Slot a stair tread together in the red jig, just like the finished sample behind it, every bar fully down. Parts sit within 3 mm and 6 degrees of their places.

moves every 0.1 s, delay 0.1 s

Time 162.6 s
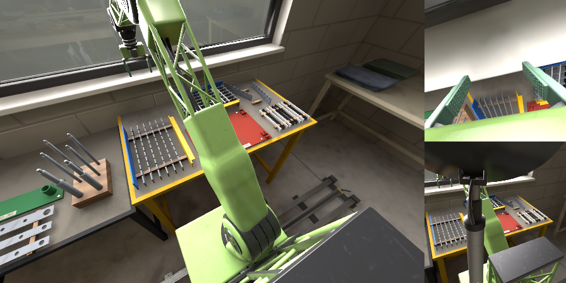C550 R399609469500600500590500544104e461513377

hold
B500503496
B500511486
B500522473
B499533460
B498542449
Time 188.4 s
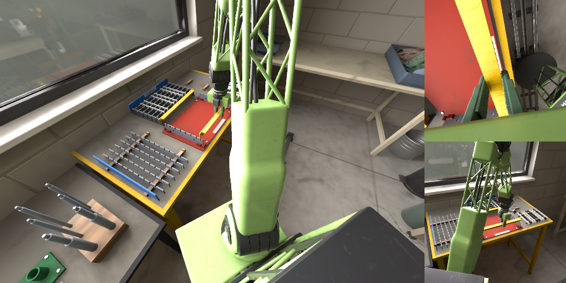C550 R510643411501600500587499451024e518481350

R500503500
R500507500
R500509501
R500509500
R500509500
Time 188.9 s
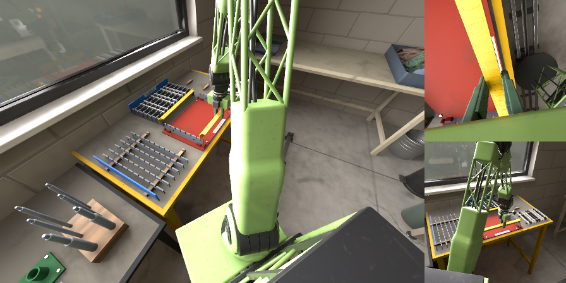C550 R510647411501600500587499451024e518483355

R500509500
R500509500
R500509500
R500507500
R500504500
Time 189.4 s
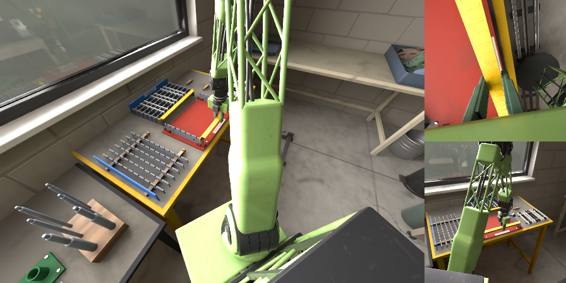C550 R510653411501600500587499451024e517486360

R500501500
R500500500
hold
hold
R500501500500500500510
R500500500
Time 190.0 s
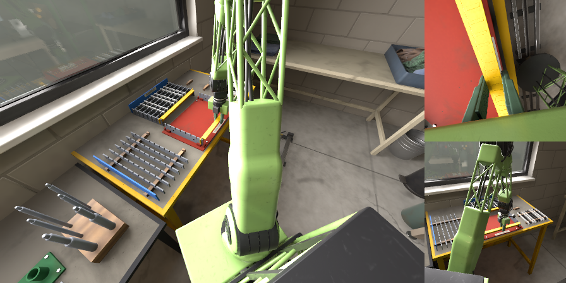C550 R510654411500600500587500450024e517486361

hold
R500497500
R500488500
R499477499
R497464498500498500500
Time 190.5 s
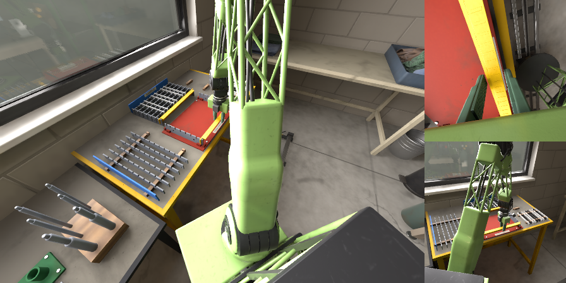C550 R510648411500600500587500450034e517484355

R494459496500496500485
R484469491500491500500
R474486486500485500500
R469497483499482500500
R469501482499482500500
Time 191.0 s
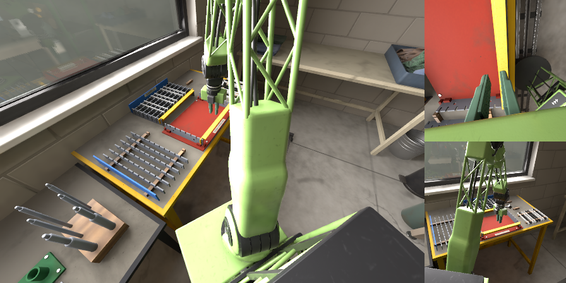C550 R497635404501600500596500474019e514477341

R469504484500482500500
R469504483500482501500
R469503482500482501500
R469503483500482500500
R469503484500482500500
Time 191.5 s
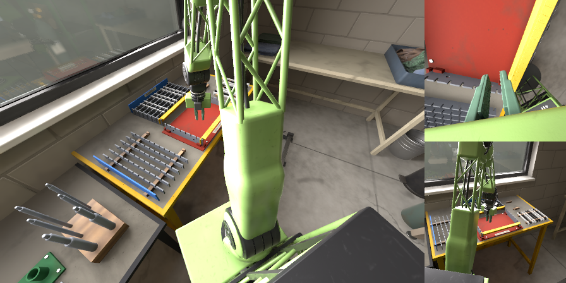C550 R482637396501600501600499505019e505477337

R469504484499482500500
R469504483499482500500
R469503483500482501500
R469503482500482501500
R469504483500482500500
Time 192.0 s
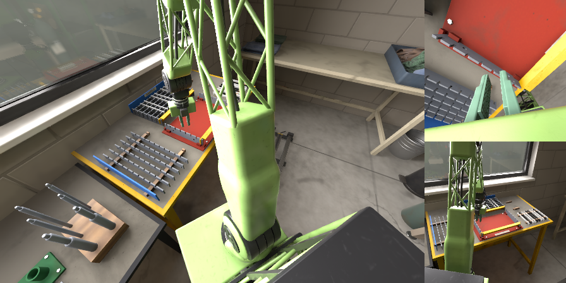C550 R464639387500600501592499539019e495477334

R469504483500482500500
R469503483499482501500
R469503483499482501500
R469504484500482500500
R469503483500482500500
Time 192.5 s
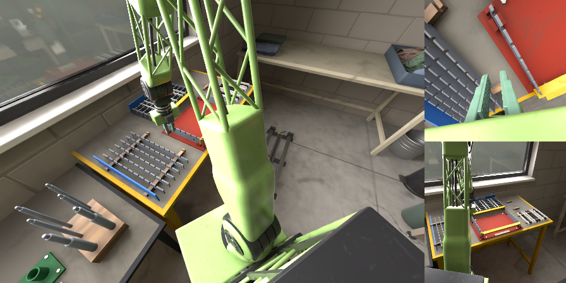C550 R447641377501600501573499569019e484479331

R469504483500483500500
R472507485500485501500
R477510488499487501500
R485512492499491500500
R492512495500495500500
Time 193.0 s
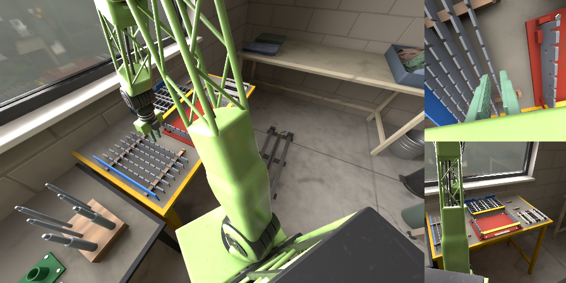C550 R433645370501600500552499586019e474482330

R497508498
hold
hold
hold
hold
R500509500500499500500
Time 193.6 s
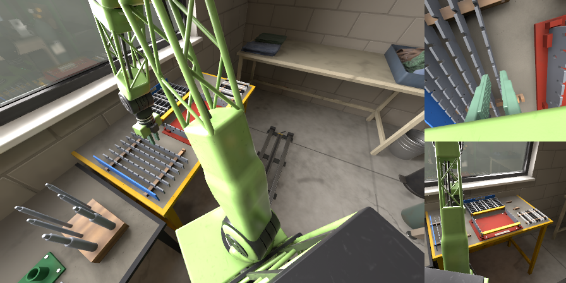C550 R432647370500600500550500586019e472483331

R500519500
R499522501
R500519500
R500516500
R500514500
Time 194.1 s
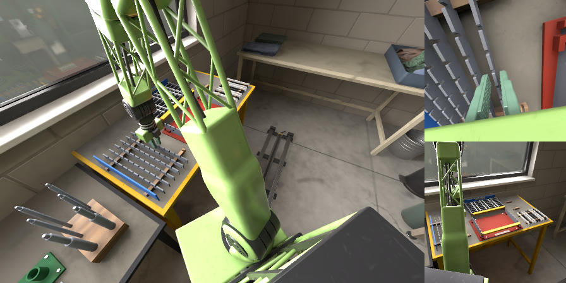C550 R432658370500600500550500587019e465488338

R500508500
hold
hold
R500500500500500500481
hold
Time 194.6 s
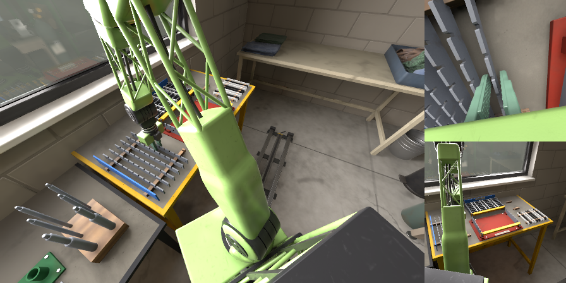C550 R432660370500600500550500587012e463490339

hold
hold
hold
hold
hold
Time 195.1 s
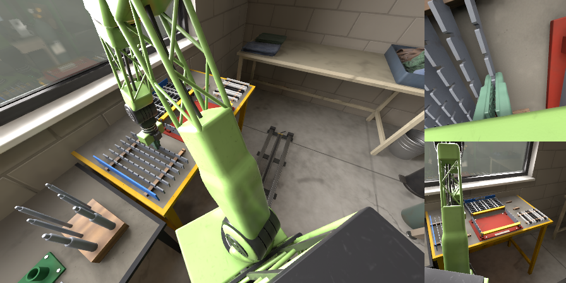C550 R432660370500600500550500587005e463490339

hold
R500489500
R501477500
R503463501500501500500
R505456504500504500500
R515465510500510501500
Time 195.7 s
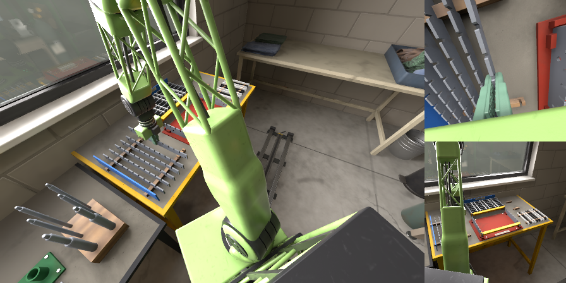C550 R433645371501600500552500585005e474482330

R524481516500515501500
R527493519500518500500
R528497518500518499500
R528499519500517499500
R528500519500517500500
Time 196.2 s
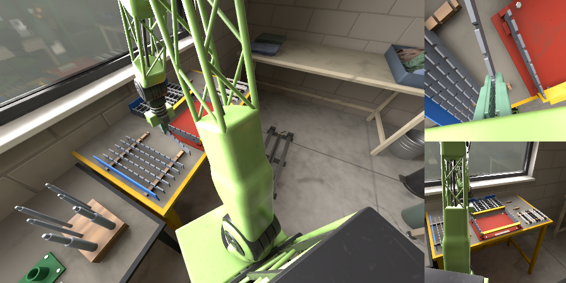C550 R448641380500600500577500564005e485479332

R528499518501518500500
R527499519501518500500
R527499519500517500500
R528499519500518500500
R528498518500518499500
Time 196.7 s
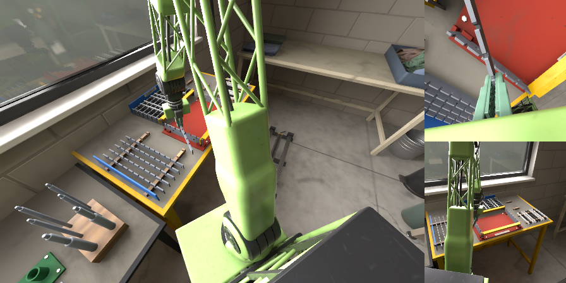C550 R464641390499600500594501533005e494479338

R527498518500517499500
R527499519500517500500
R528499518500518500500
R528499518501518500500
R528499519501517499500
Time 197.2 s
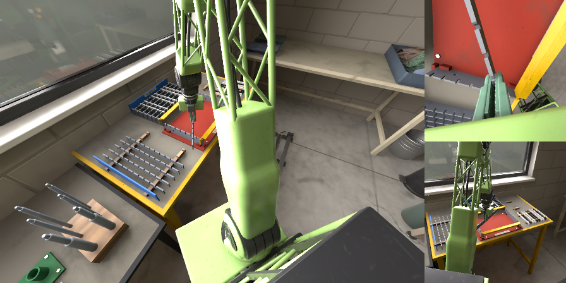C550 R479641400499600500600501499005e502480343

R528499519500517499500
R527499519500518500500
R527499518500518500500
R527499517500517500500
R524501517500515500500
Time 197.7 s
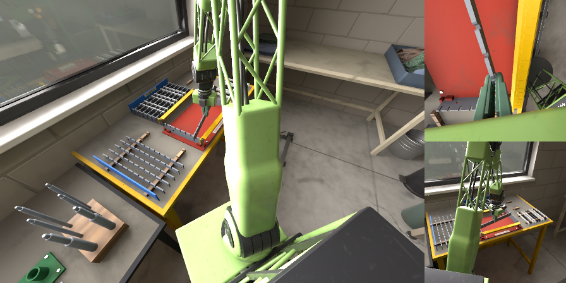C550 R495641411500600500593500465005e511481349

R521502514501513499500
R515505510501509499500
R509506506500505500500
R504504503
hold
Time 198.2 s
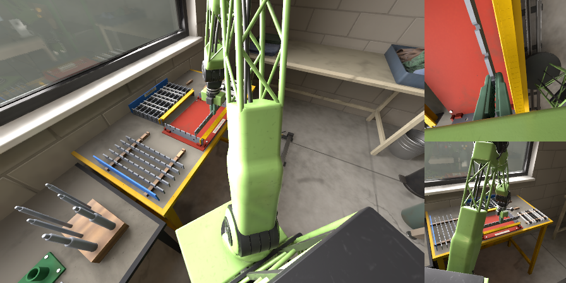C550 R502644416500600500587500451005e514483354

hold
hold
R500504499500501500500
R499508499
R499510500
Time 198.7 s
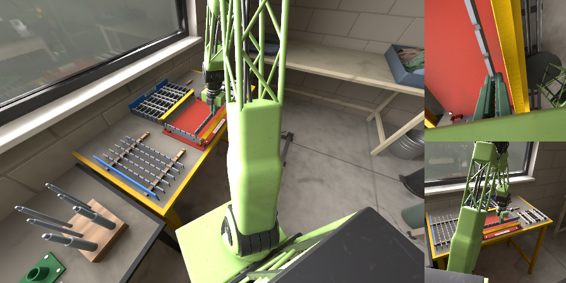C550 R502646415500600500587500450005e514484356

R500510500
R501510500
R500510500
R500509500
R500509500
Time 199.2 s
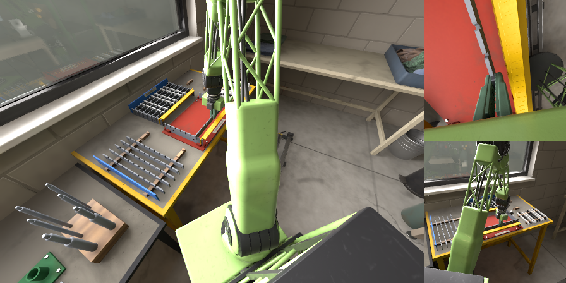C550 R502653415500600500587500450005e512487361

R500508500
R500506500
hold
hold
R500501500500500500510
R500500500500500500509
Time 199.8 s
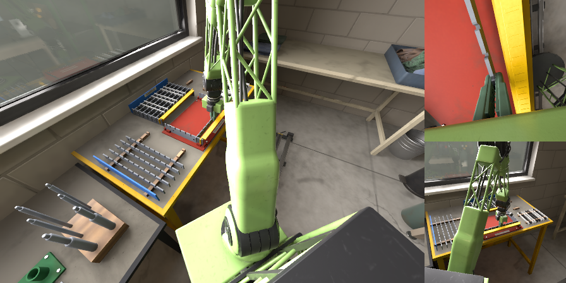C550 R502655415500600500587500450005e512489364

hold
R500497500
R500487500
R500476499
R500466499
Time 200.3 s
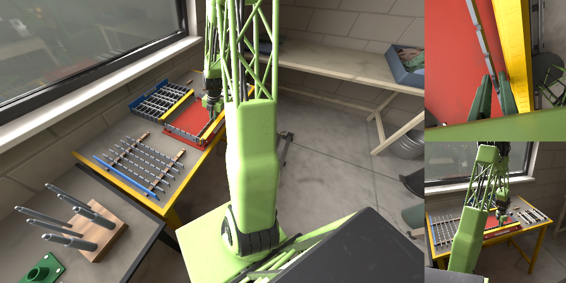C550 R502651415500600500587500450015e513486358

R499463501
R500469500
R500480500
R500490501
hold
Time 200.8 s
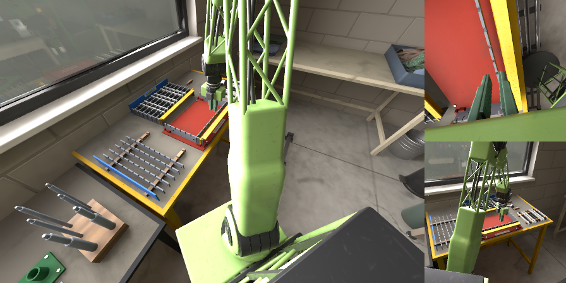C550 R502635415500600501587500450015e515479347

hold
hold
hold
B497505499
B491514496
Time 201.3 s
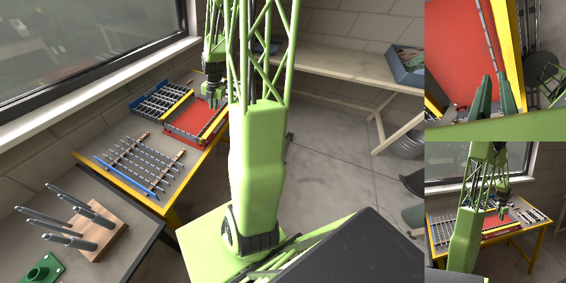C550 R502635415500600500587500450015e515480346

B483524492
B477534490
B472541488
B467546486
B465550484
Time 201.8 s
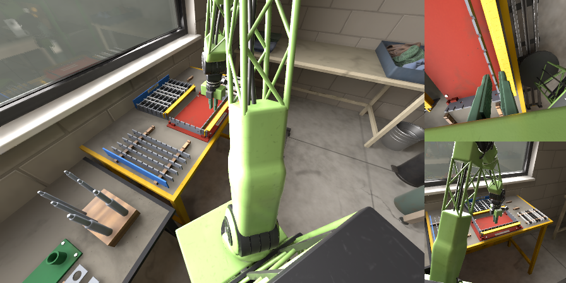C550 R502635415500600500587500450015e516480350

B463551484
B462549484
B464547485
B467542486
B471536488
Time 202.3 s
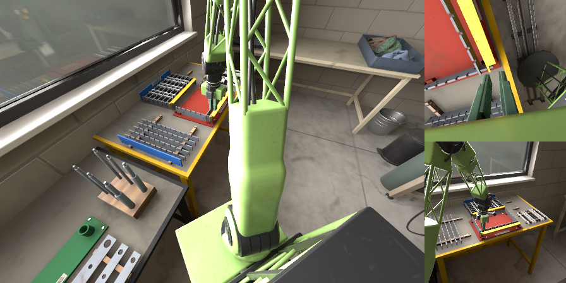C550 R502635415500600500587500450015e516480349

B477529490
B483519493
B491510496
hold
hold
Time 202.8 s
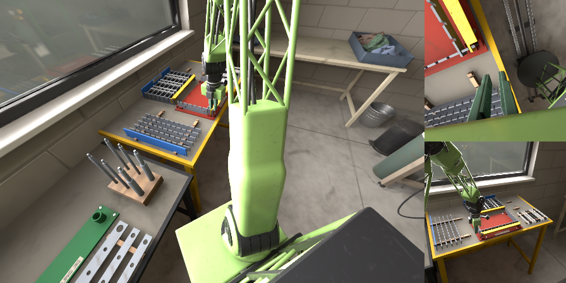C550 R502635415500600500587500450015e515480347

hold
hold
hold
R495501500500496500504
R489502499500491500500
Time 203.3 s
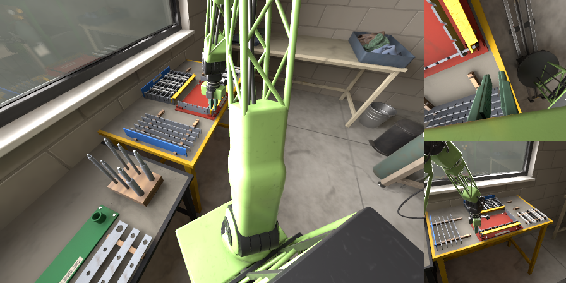C550 R501635415500600500588500452016e515480347

R484504499500487500500
R480504499500483500500
R477504499500482500500
R477504498500481500500
R477505499500481500500
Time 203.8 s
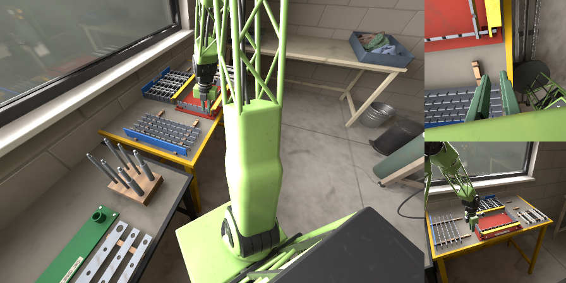C550 R489638415500600500599500486019e508481349

R477505499500481500500
R478505499500481500500
R477505498500481500500
R477505499500482500500
R477504499500482501500
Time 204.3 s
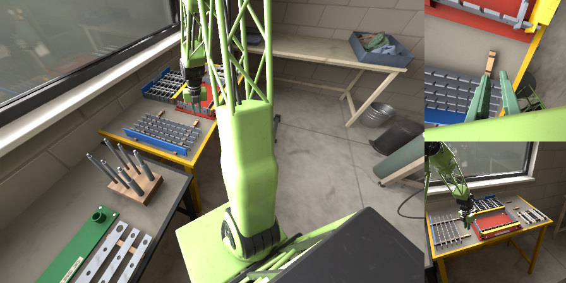C550 R476641414501600501598499522019e501483351

R478504499500481501500
R477505498500481500500
R477505498500481500500
R477505499500481500500
R478504499500482500500
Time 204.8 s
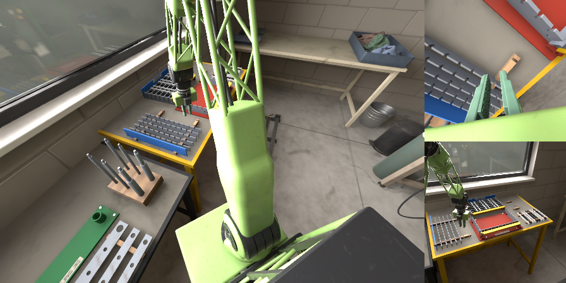C550 R463643414500600501583499556019e493486352

R477504499500482500500
R477505498500481500500
R477505498500481500500
R477505499500481501500
R478504499500482501500
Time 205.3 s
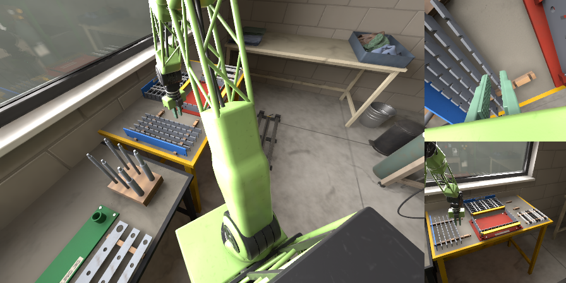C550 R451646413500600501557500582019e485489354

R480504499500484500500
R482504499500486500500
R487503499500489500500
R492502499500493500500
R496500500500497500500
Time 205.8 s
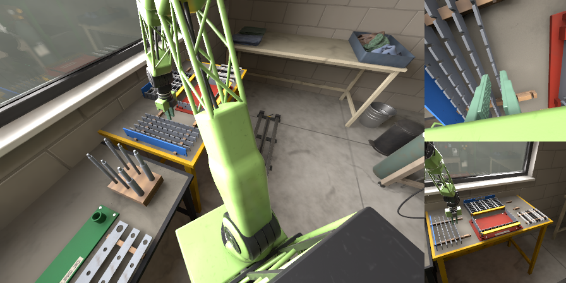C550 R443647413500600501539499592019e480491355

hold
hold
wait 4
R501500500
hold
hold
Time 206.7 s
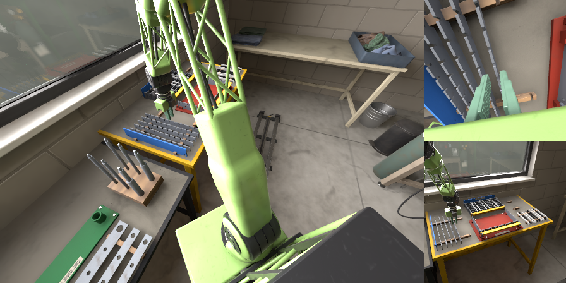C550 R443647413500600501539499592019e480491355

hold
R500510501
R500519501500499500500
R500522501
R501518500
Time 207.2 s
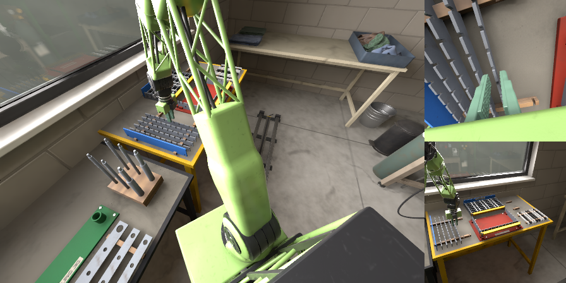C550 R443655413500600500538499592019e477494359

R500517501
R500514500
R500508500
hold
hold
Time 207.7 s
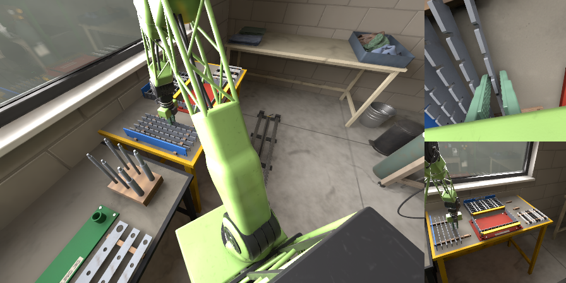C550 R444660413500600501538499592019e475497363

R500500499500500500481
hold
R500500500
hold
hold
hold
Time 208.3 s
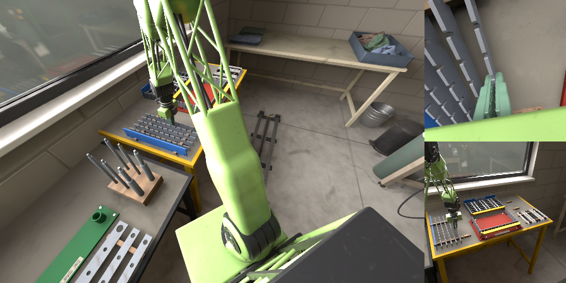C550 R444660413500600500538499592005e475497363

hold
hold
R500489500
R500477501
R502462502500501500500
R505456505500504500500
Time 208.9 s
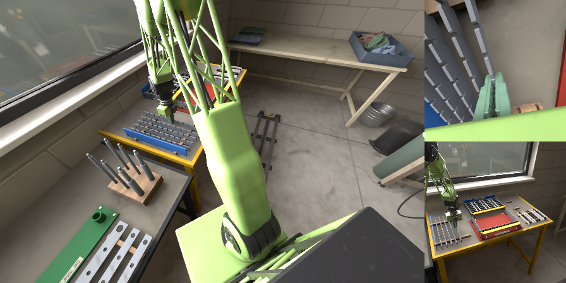C550 R444651413500600500539500592005e479492357

R512465514500510501500
R519482523500515501500
R523494527500517500500
R524496525500518500500
R523498526500518500500
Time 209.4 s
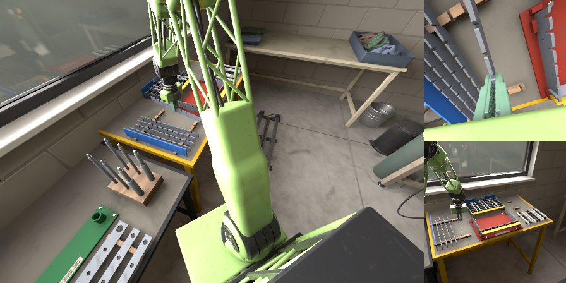C550 R453641423500600500560500580005e488489357

R523500527500517499500
R523500526500517499500
R523499526501518500500
R524498526501518500500
R523498526500517500500
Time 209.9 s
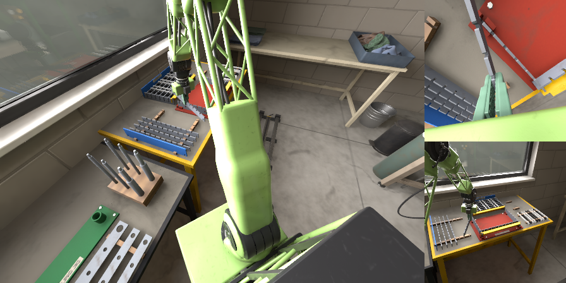C550 R466641438500600500584500554005e495493365

R523500526500517500500
R523499526500518500500
R523498526501518500500
R523499526501517500500
R523500526500517500500
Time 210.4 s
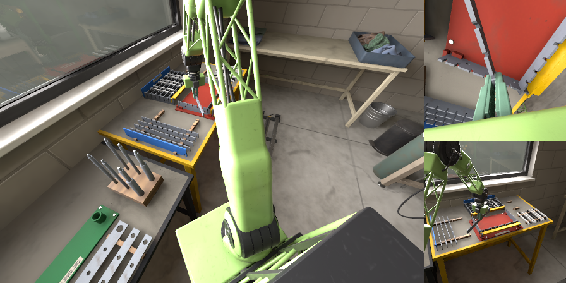C550 R479641452500600500598500522005e502496374

R523499526500518500500
R524498526501518500500
R524499526500517500500
R523500526500517500500
R522499526501517500500
